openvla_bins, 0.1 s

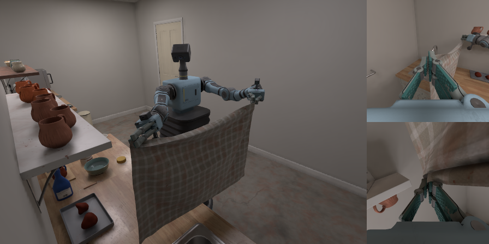R -154 56 614, -23 39 -89, 93 -19 -32, 2. L 340 -99 928, -36 37 -86, -93 -10 34, 2. Camera 1678, -4 -92 -39

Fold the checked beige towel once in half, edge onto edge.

126 135 130 128 128 127 0 126 135 130 128 128 128 0
